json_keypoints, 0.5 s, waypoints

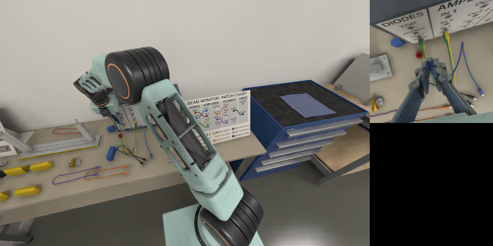R 596 346 191, 31 -1 -95, -3 -100 0, 10. Base. Head -14 46. Camera -2 115 707, 68 -17 -72, -25 -97 0
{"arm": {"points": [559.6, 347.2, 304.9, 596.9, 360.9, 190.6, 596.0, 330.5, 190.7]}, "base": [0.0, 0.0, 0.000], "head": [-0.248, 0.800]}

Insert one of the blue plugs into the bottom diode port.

{"arm": {"points": [587.7, 368.0, 263.9, 633.2, 377.4, 152.7, 632.7, 357.4, 152.6]}, "base": [-0.7, 0.7, 0.000], "head": [-0.248, 0.799]}
